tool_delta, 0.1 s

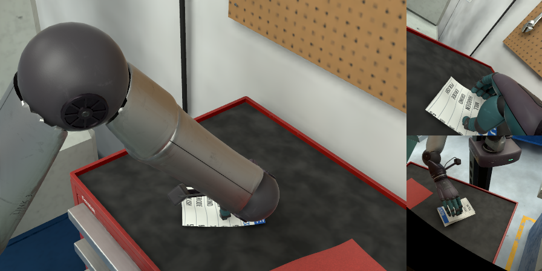R 42 695 733, -3 96 29, -10 -29 95, 52, tips 15 14 124, 21 81 125, 4 81 125, -13 81 122, -28 84 109. Camera 720, 1 60 80, 100 -1 0

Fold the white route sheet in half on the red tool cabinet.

R498498506494497510512t500489500i500500501m500500501r500500500l500500500
